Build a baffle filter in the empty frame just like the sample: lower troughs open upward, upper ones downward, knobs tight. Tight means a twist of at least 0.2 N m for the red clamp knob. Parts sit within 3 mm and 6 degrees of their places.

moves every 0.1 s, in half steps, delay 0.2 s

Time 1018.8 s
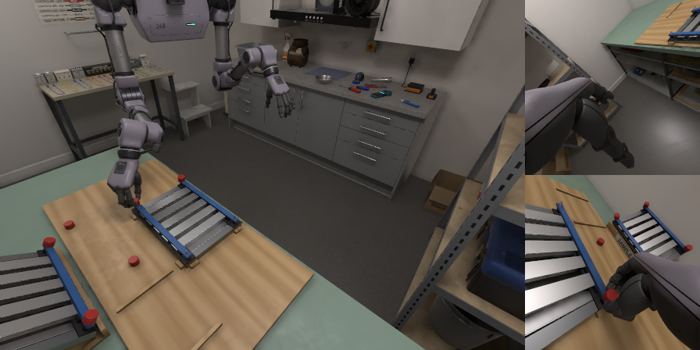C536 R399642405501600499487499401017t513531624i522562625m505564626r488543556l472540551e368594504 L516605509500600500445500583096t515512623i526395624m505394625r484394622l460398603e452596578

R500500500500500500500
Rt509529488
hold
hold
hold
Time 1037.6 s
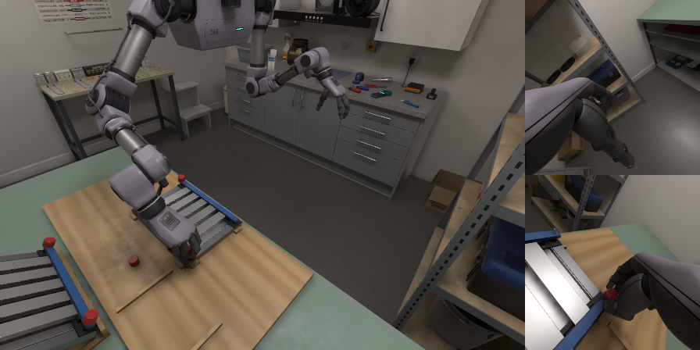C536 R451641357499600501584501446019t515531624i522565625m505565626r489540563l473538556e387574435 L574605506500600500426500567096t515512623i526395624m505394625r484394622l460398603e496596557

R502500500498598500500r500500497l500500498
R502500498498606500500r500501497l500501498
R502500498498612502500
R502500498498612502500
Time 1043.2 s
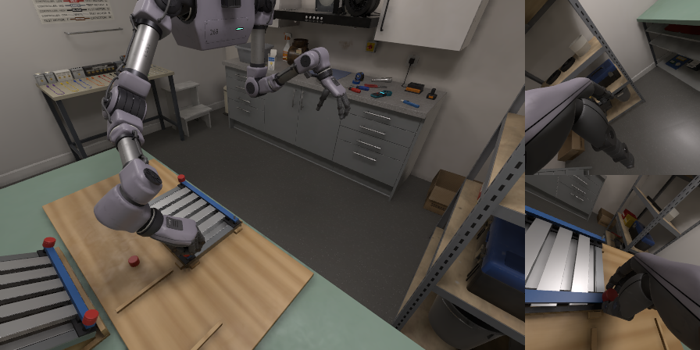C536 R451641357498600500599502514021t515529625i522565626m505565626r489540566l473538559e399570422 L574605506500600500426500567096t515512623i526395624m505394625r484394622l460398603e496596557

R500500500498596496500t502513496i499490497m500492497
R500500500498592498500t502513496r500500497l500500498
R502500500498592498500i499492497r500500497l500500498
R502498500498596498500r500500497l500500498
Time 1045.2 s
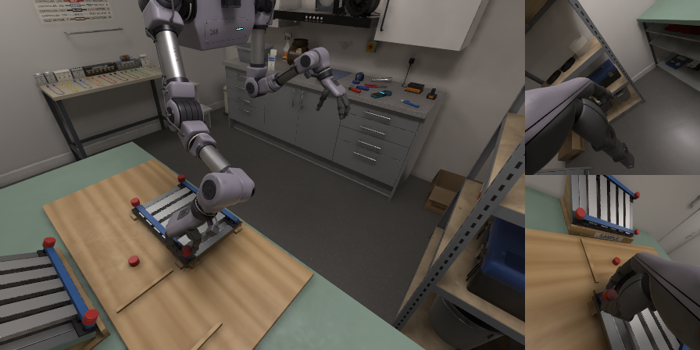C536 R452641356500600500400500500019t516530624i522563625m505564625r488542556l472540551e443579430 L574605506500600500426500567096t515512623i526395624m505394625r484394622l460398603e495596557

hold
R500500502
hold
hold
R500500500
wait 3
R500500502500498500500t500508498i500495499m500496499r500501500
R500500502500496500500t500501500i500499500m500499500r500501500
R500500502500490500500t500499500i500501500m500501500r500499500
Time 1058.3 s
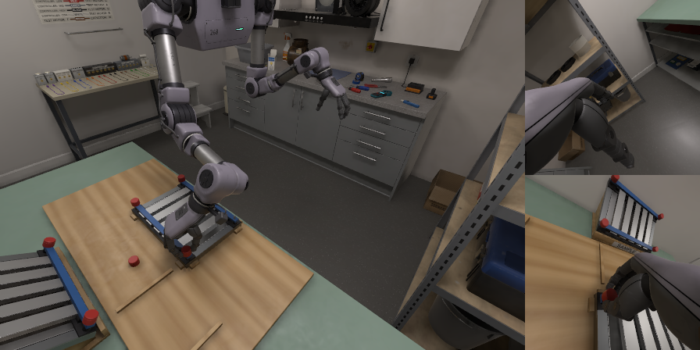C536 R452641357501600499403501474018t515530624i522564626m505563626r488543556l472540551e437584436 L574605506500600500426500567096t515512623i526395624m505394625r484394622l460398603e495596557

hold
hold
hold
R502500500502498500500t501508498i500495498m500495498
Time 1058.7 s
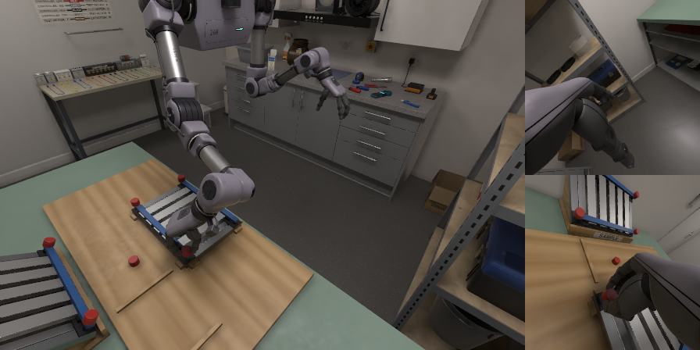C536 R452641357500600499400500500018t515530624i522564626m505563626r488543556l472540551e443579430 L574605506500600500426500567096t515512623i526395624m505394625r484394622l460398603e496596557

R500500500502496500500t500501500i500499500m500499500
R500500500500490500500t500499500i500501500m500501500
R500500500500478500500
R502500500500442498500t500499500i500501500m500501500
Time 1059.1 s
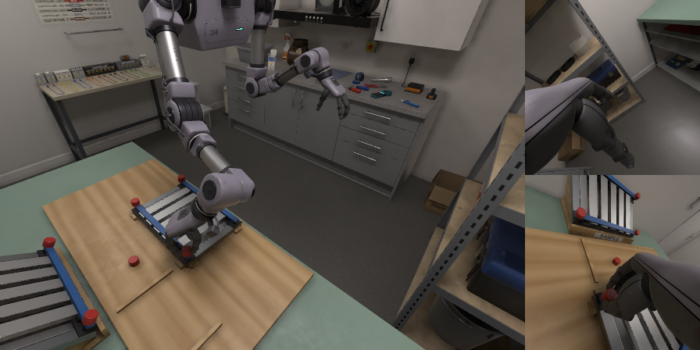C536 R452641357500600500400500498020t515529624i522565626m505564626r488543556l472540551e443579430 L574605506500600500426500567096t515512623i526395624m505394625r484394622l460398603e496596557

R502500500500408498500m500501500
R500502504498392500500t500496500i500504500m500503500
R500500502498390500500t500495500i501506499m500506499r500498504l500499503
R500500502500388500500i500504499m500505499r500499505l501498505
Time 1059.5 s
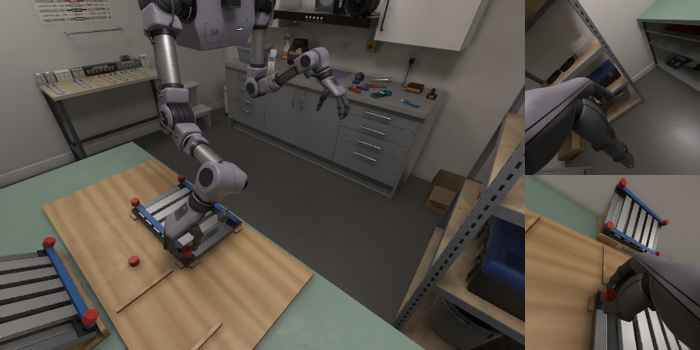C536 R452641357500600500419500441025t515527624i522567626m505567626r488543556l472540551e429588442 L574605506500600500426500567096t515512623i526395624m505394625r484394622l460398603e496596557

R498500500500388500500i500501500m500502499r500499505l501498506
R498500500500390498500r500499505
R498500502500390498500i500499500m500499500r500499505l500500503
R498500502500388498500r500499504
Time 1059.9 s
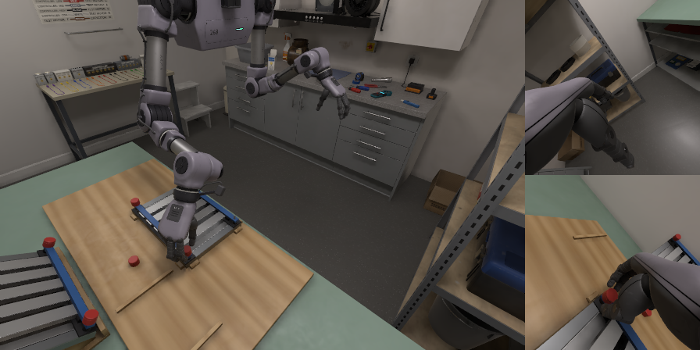C536 R452641357499600500490500400032t515524624i523571626m505571625r489541562l473538557e406589448 L574605506500600500426500567096t515512623i526395624m505394625r484394622l460398603e496596557

R498500500500390496500
R496498498502398496500
R496498498502406498500
R498500496502408498500
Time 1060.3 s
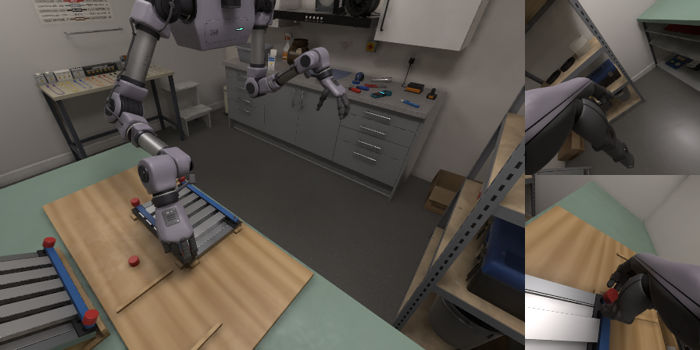C536 R452641358499600500566500425032t515523624i523570625m505570625r489540566l473538559e389579440 L574605506500600500426500567096t515512623i526395624m505394625r484394622l460398603e496596557

R498500496502410498500
R498498496502406500500
R498498498502398500500
R500496498504394500500
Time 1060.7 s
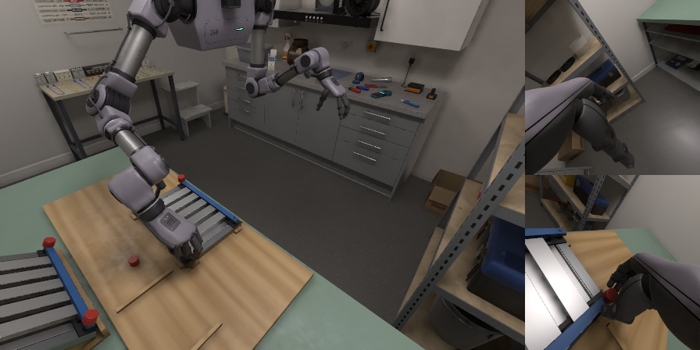C536 R451642357499600499597501476032t515523624i523570625m505570625r489540566l473538559e388572431 L574605506500600500426500567096t515512623i526395624m505394625r484394622l460398603e496596557

R500496498504400500500
R502498498504410500500
R502498502504428500500
R504494504504452502500
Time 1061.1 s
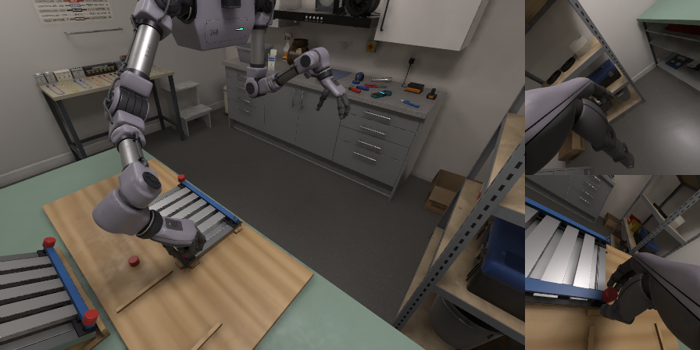C536 R450642356500600498583501555032t515523624i523570625m505570625r489540566l473538559e416567415 L574605506500600500425500567096t515512623i526395624m505394625r484394622l460398603e495596557

R498498502502468504500e584446461
R500498504502476502500e580436459
R504496504502486502500
hold
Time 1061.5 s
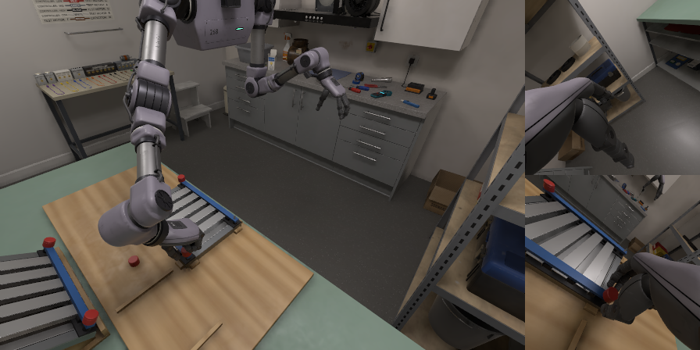C536 R451642356501600499566501575032t515523624i523570625m505570625r489540566l473538559e429560408 L574605506500600500426500567096t515512623i526395624m505394625r484394622l460398603e495596557

hold
hold
R500500498502508500500t500502500i500497500m500497500e484516508
R500500498502516500500t500505500i500495500m500495500e456538522
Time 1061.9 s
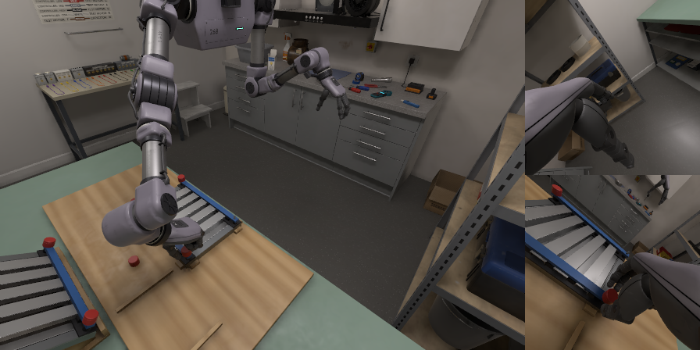C536 R451641357500600499563501578032t515523624i523570625m505570625r489540566l473538559e435555406 L574605506500600500426500567096t515512623i526395624m505394625r484394622l460398603e495595557

R498500500500532500500m500495500
R500500502500548500500t500504500i500495500m500495500
R498502504500558498500t500504500i500499500m500495500
R500500500498566498500t500504500i500501500m500500499
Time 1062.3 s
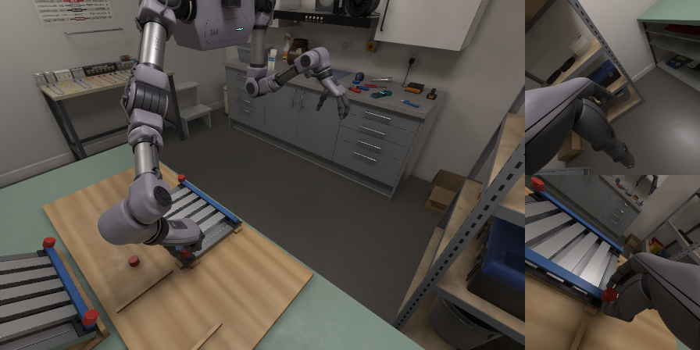C536 R451641357499600500579501561022t515528624i522566626m505565625r489540566l473538559e420566413 L574605506500600500426500567096t515512623i526395624m505394625r484394622l460398603e496596557

R498500500498586498500t501503499i500497499m500498499
R500502502500600498500t501508498i499493499m500495498r500500497l500500498
R500502504500602496500t502513496i499490497m500492497
R500500500498596496500r500500497l500500497
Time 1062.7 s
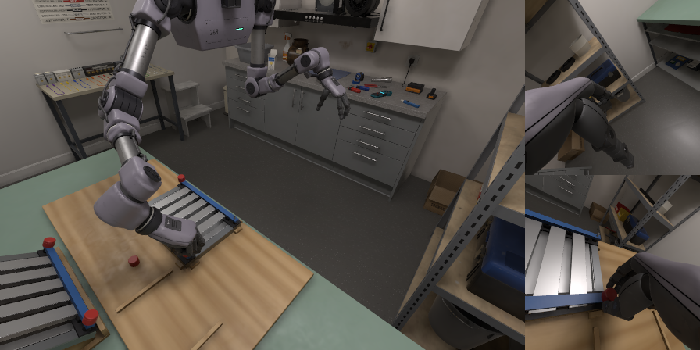C536 R451641357498600500600502505020t515530624i522565625m505565625r489540565l473538559e397571424 L574605506500600500426500567096t515512623i526395624m505394625r484394622l460398603e496596557

R500500500498594498500t502513496i499492498m500492497r500500497
R502500500498592498500l500500498
R502500500498596498500r500500497l500500498
R502500500498598498500r500501497l500500498
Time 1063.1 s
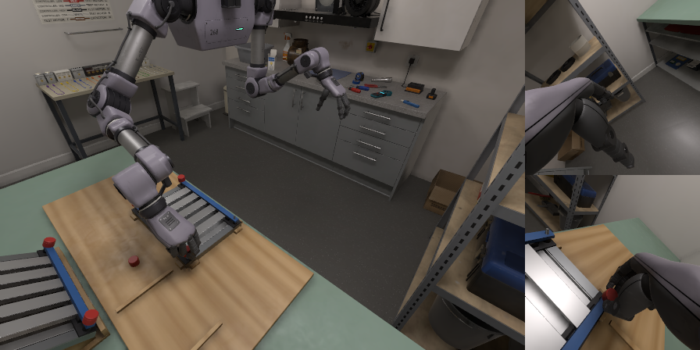C536 R451641357499600501584501446018t515531624i522564625m505564625r489540561l473538556e387573433 L574605506500600500426500567096t515512623i526395624m505394625r484394622l460398603e496596557

R502500500498604500500
R502500500498606502500r500501498l500501498
R502500498498610502500
R502500498498612502500r500501498l500501498
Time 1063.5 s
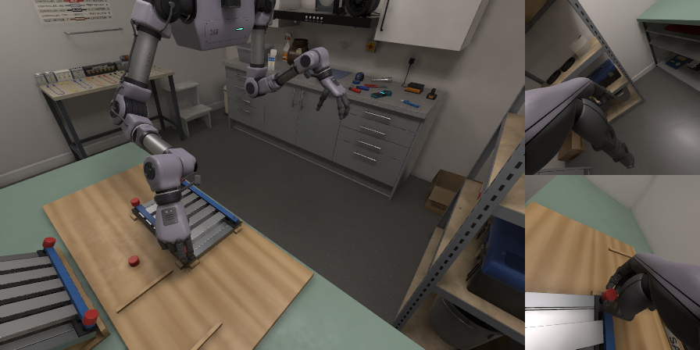C536 R452641357501600501514501401018t515531624i522564626m505564625r488541558l473538553e399586447 L574605506500600500426500567096t515512623i526395624m505394625r484394622l460398603e496596557

R502500498500614502500
R500500498500610502500
R500500498500614502500r500501499l500501499
R502500500502614502500
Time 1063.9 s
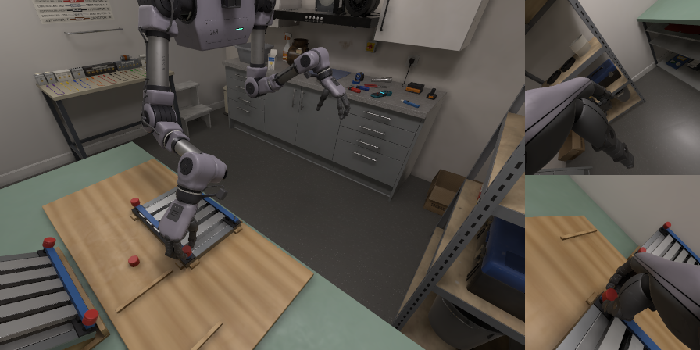C536 R452641357501600500446501416018t515530624i522563626m505563625r488542556l472539551e416590447 L574605506500600500426500567096t515512623i526395624m505394625r484394622l460398603e495596557

R502498500502606502500
R502498500502586502500
R500498500502558502500
R500498500502530502500
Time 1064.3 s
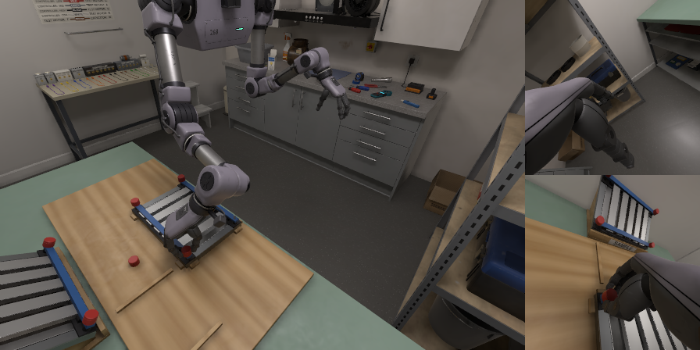C536 R452641357501600499401501487018t515530624i522563626m505563625r488543555l472540551e440582433 L574605506500600500426500567096t515512623i526395624m505394625r484394622l460398603e495596557

hold
hold
R502500500500498500500t502512497i499493498m500494498
R502500500500496500500t501505499i500497499m500497499
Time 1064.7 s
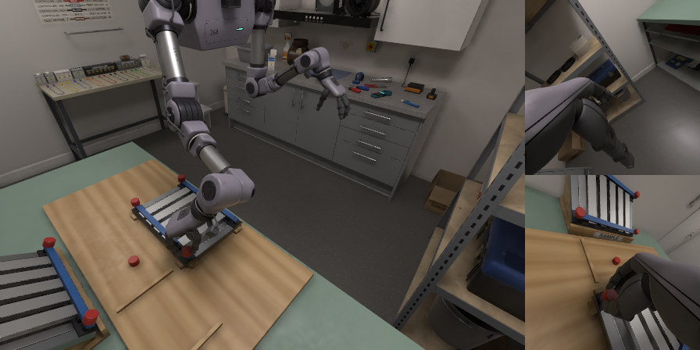C536 R452641357500600500400500500018t515530624i522563626m505563625r488543555l472540551e443579430 L574605506500600500426500567096t515512623i526395624m505394625r484394622l460398603e496596557

R502500502500490500500t500499500i500501500m500500499
R502500502500478500500m500501500
R500500500500442500500t500499500
R500502500500408500500t500499500i500500499m500501500
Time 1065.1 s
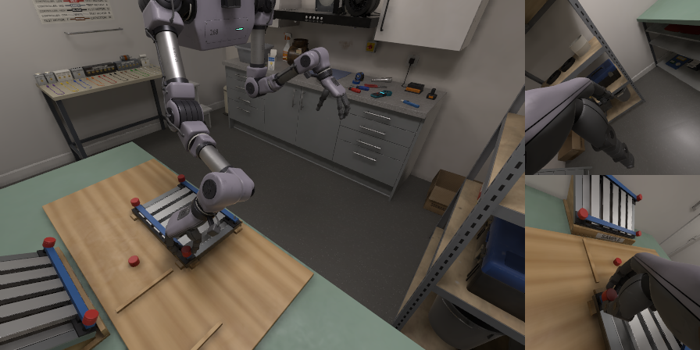C536 R452641357500600500400500494021t515529624i522565626m505564625r488543555l472540551e443579431 L574605506500600500426500567096t515512623i526395624m505394625r484394622l460398603e496596557

R500502502500392500500t500498500i500501500m500501500
R500500502500390500500t500495500i500505500m500505500r500499502l500499501
R500500502498390498500t500496500m500504500r500499505l500499504
R498500500498390498500r500499505l500499505
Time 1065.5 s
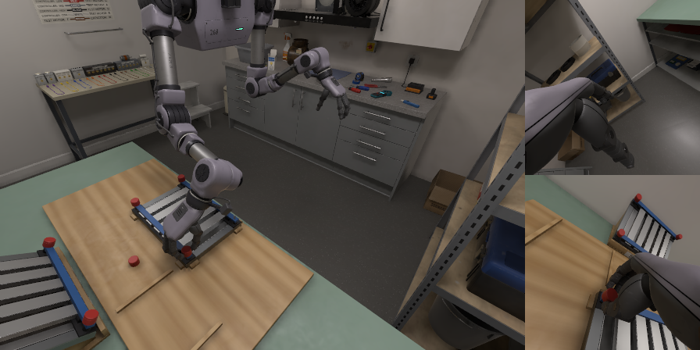C536 R452641357499600501434500425026t515526624i522567626m505567625r488543556l472540551e424589445 L574605506500600500426500567096t515512623i526395624m505394625r484394622l460398603e496596557

R498500500500388498500r500499505l500499505
R498498500500388498500r500499505l500499504
R498498500500388498500r500499504l500499504
R498500500500390498500r500499503
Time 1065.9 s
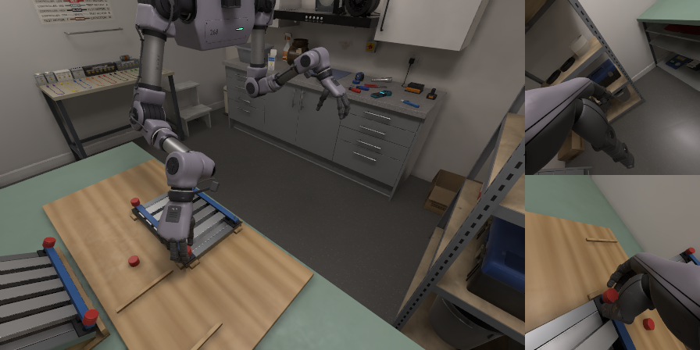C536 R452642357499600500501500400031t515524624i523571626m505570625r488541562l473538556e406589448 L574605506500600500426500567096t515512623i526395624m505394625r484394622l460398603e496596557

R498500500502398498500
R498498498502404498500
R496498496502406498500
R496498496502408498500
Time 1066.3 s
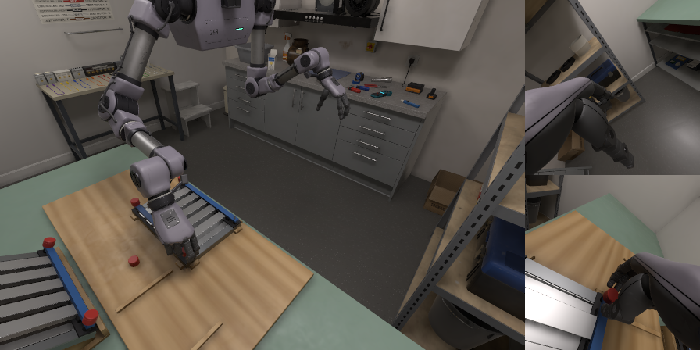C536 R452642358498600500572501431031t515524624i523571626m505570625r489540566l473538560e389579441 L574605506500600500426500567096t515512623i526395624m505394625r484394622l460398603e496596557

R498498496502408498500
R500498498502400500500
R500496498502396500500
R502496498504400500500
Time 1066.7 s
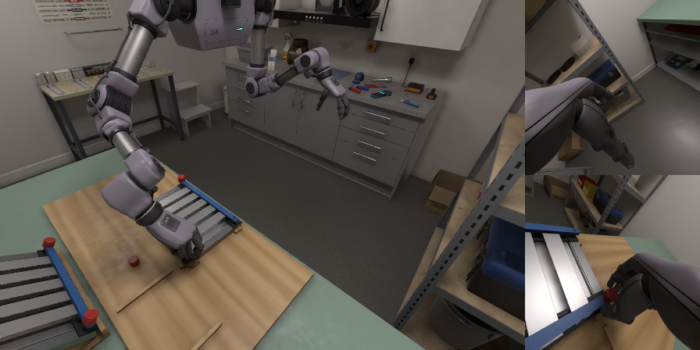C536 R451642357499600498600501495031t515524624i523571626m505570625r489540566l473538560e391571428 L574605506500600500426500567096t515512623i526395624m505394625r484394622l460398603e496596557

R502498498504406500500
R502496502504426500500
R504496504504456502500
R500500502502470504500
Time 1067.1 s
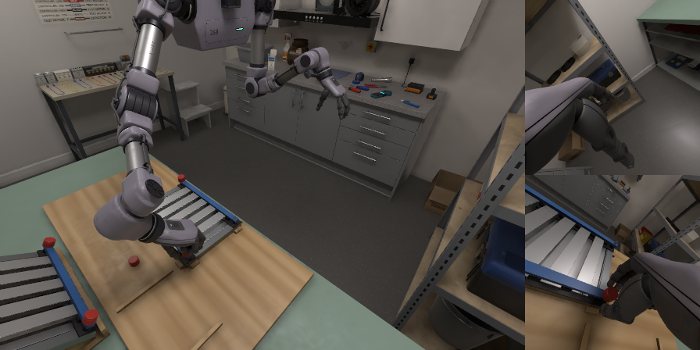C536 R451642356501600498576500565031t515524624i523571626m505570625r489540566l473538560e421565412 L574605506500600500425500567096t515512623i526395624m505394625r484394622l460398603e495596557

R502498504502476502500e580432459
R502494504502486502500e558446468
R502496504502496502500
hold
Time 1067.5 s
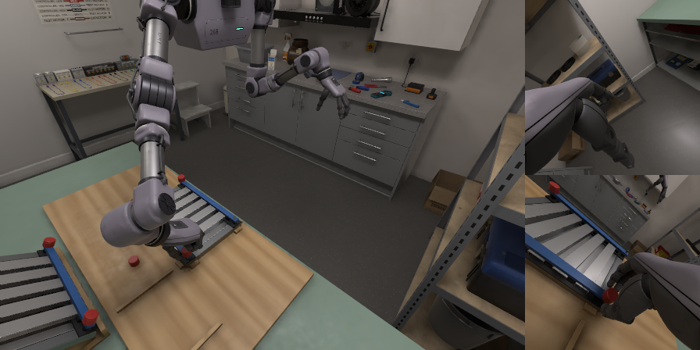C536 R452641357501600499563500578031t515524624i523571626m505570625r489540566l473538560e435554405 L574605506500600500426500567096t515512623i526395624m505394625r484394622l460398603e495595557

hold
R500500496500506500500t500502500i500497500m500498500e480522510
R500500496500516500500t500504500i499494500m500495500
R496502500500532500500m500495500
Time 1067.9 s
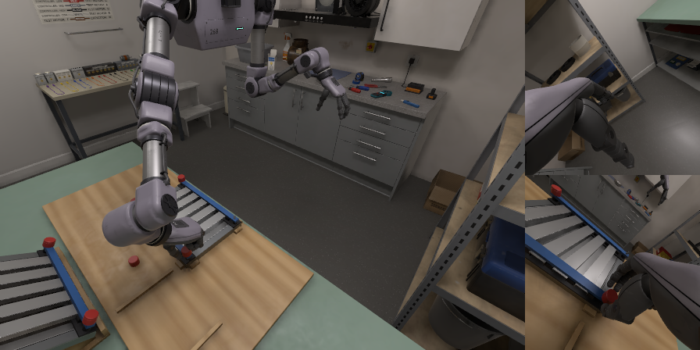C536 R451641357500600499564500577030t515524624i523570626m505569625r489540566l473538560e434556406 L574605506500600500426500567096t515512623i526395624m505394625r484394622l460398603e495596557

R498500502500548500500t500504500i499494500m500495500
R500498502500556498500i500499500m500499500
R500500500500562498500t500503500
R500500498500584498500t500499500i500497499m500498499
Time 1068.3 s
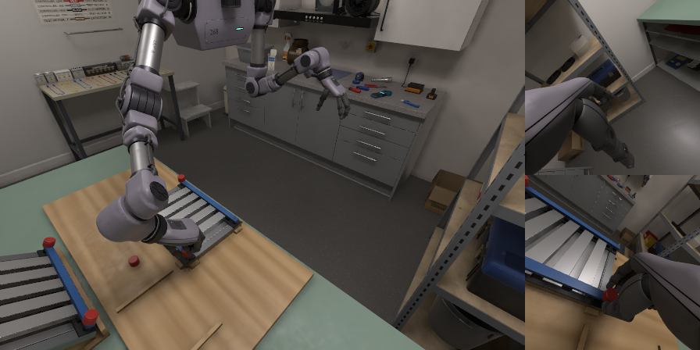C536 R451642357499600499582501558021t515528624i522565626m505565626r489540566l473538560e420566413 L574605506500600500426500567096t515512623i526395624m505394625r484394622l460398603e496596557

R500500500500600498500t501505499i499493498m500495498r500500499l500500499
R500500504500602498500t501510497i499489497m500493497r500500497l500500497
R500500502498600498500t501513496m500492497
R500498500498596496500r500500497l500500497
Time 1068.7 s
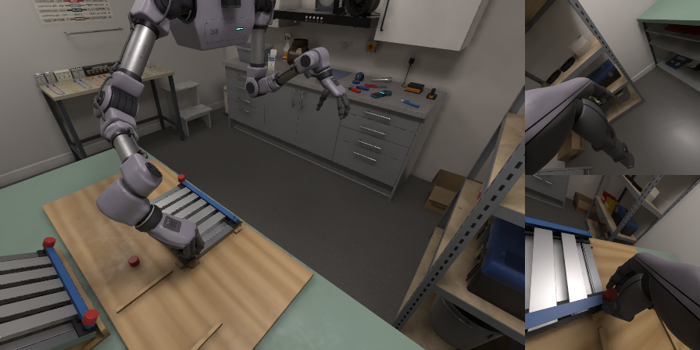C536 R451642357498600501599502489019t515530624i522564625m505564625r489540564l473538558e393571427 L574605507500600500426500567096t515512623i526395624m505394625r484394622l460398603e496596557

R500498500498594496500r500500497
R502498500498592498500l500500498
R502498500498598500500t502511497r500500497l500500498
R502498500498602500500
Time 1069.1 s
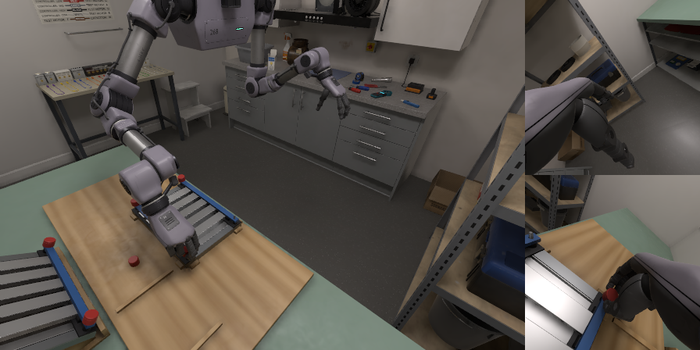C536 R452642357500600501568501427018t514530624i522563625m505564625r489540561l473538555e388578439 L574605506500600500426500567096t515512623i526395624m505394625r484394622l460398603e496596557

R502498500498608500500t503511497r500501497l500501498
R500498498498610502500
R500498498498612502500
R502498498498614502500r500501499l500501499
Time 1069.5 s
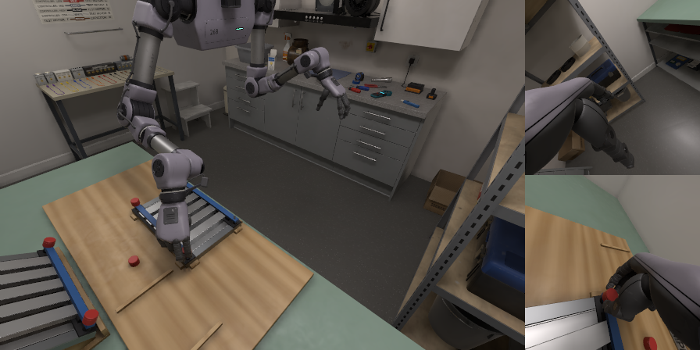C536 R452642357501600501496501400018t515530624i522563625m505564625r488541557l473538553e404588448 L574605506500600500426500567096t515512623i526395624m505394625r484394622l460398603e495596557

R500498498500614502500
R500498498500612502500
R500498500500612502500t501512497r500501499l500501499
R502498500502608502500
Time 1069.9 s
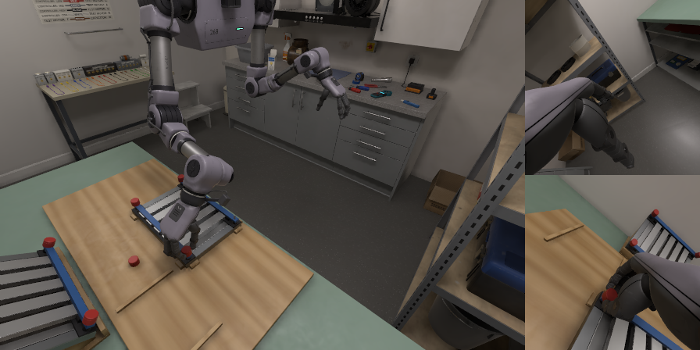C536 R452642357501600500423501436018t516530624i522563625m505563625r488542556l472539552e427588443 L574605506500600500426500567096t515512623i526395624m505394625r484394622l460398603e495596557

R502498500502588502500
R502498500502562502500
R500498502500532502500
hold
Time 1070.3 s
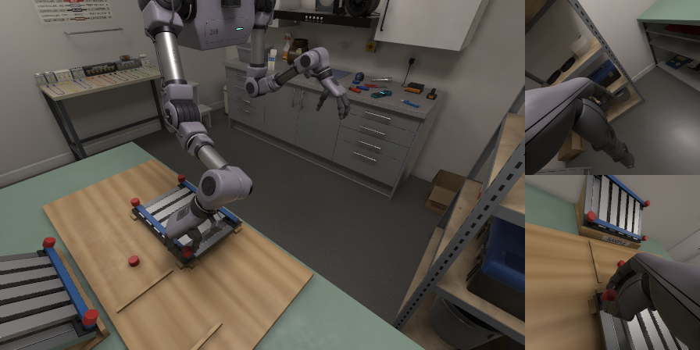C536 R452642357500600500400500495018t515530624i522563625m505563625r488543555l472540551e442580431 L574605506500600500426500567096t515512623i526395624m505394625r484394622l460398603e495596557

hold
R502498500502500500500
hold
hold
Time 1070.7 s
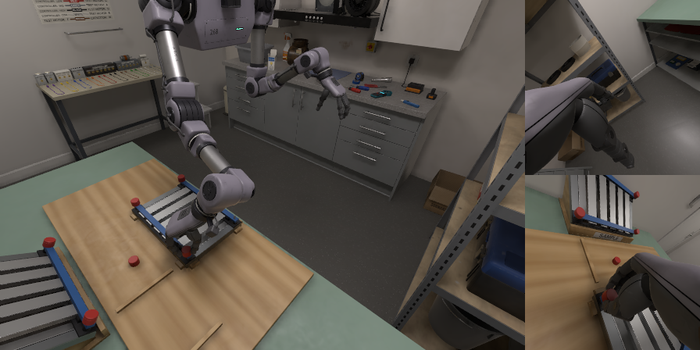C536 R452642357500600500400500500018t515530624i522563625m505563625r488543555l472540551e444579430 L574605506500600500426500567096t515512623i526395624m505394625r484394622l460398603e496596557

R500498500500498500500t501509498i500494499m500496499
R500500500500496500500t500503500i500498500m500499500
R502500500500490500500t500499500i500501500m500501500
R502500502500478500500
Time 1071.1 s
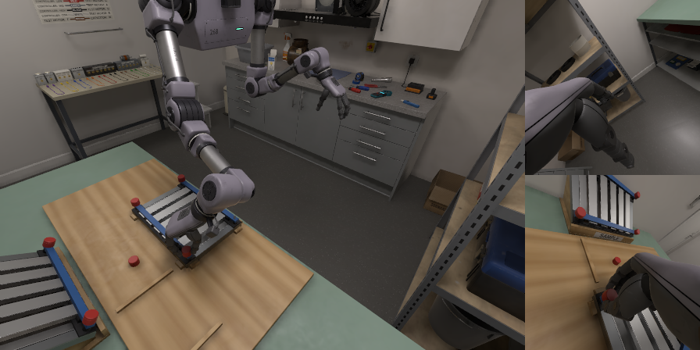C536 R452642357500600500400500498019t515529624i522563626m505564625r488543555l472540551e443579430 L574605506500600500426500567096t515512623i526395624m505394625r484394622l460398603e496596557

R502500502500442500500i500501499m500501499
R500500500500408500500t500499500
R500500502500392500500t500496500i500502500m500503500
R500500500500392498500t500495500i500505500m500504500r500499503l500499503
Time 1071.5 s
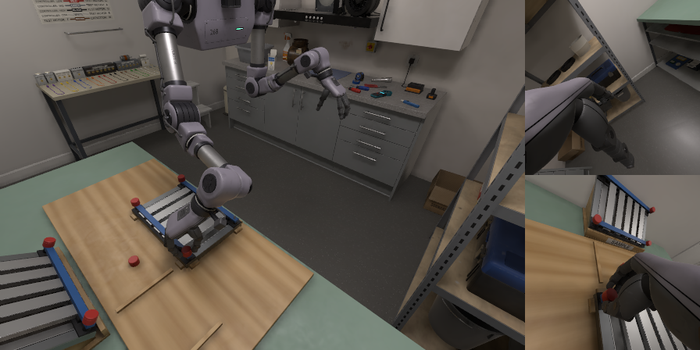C536 R452642357500600500409500458023t515528624i522566625m505566625r488543555l472540551e434586438 L574605506500600500426500567096t515512623i526395624m505394625r484394622l460398603e496596557

R500500502500388498500r500497506l500499504
R498500502498386500500i500502500m500502500r500497507l500499504
R498500502498390498500r500499506l500499504
R498500500500388498500r500500504l500499504
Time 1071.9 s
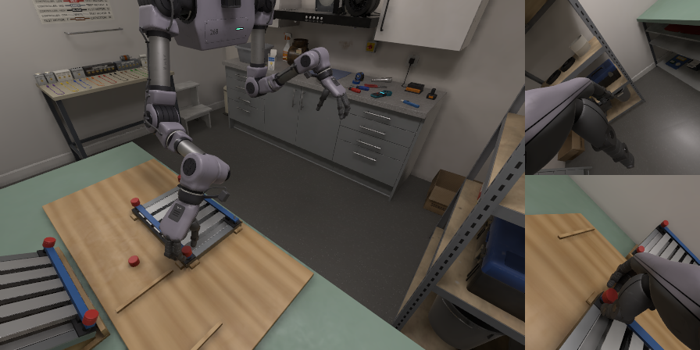C536 R452642357499600500469500405031t515524624i523571625m505570625r489540561l473539555e413589448 L574605506500600500426500567096t515512623i526395624m505394625r484394622l460398603e496596557

R498500500500390498500r500500503l500499503
R498500500502390498500
R496500498502398498500
R496498496502404498500l500500501
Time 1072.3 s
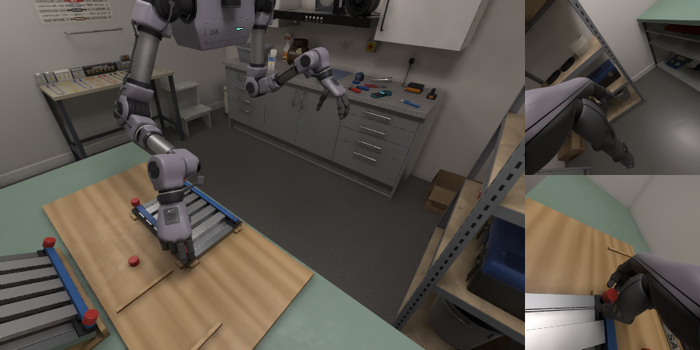C536 R452642358498600500550501414032t515523624i523570626m505570625r489540566l473538559e392582444 L574605506500600500426500567096t515512623i526395624m505394625r484394622l460398603e496596557

R496500498502408498500
R498498498502408498500
R498498496504406498500
R498498496504398500500
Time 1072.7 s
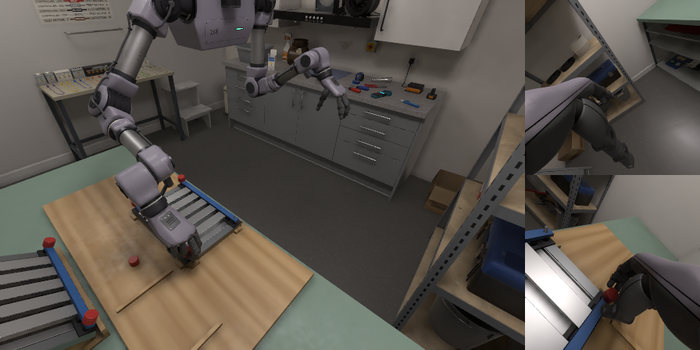C536 R451642358498600499594501467032t515523624i523570626m505570625r489540566l473538560e388572431 L574605506500600500426500567096t515512623i526395624m505394625r484394622l460398603e496596557

R500496496502394498500
R502496498504398498500
R502498500504408500500
R504496502504432502500
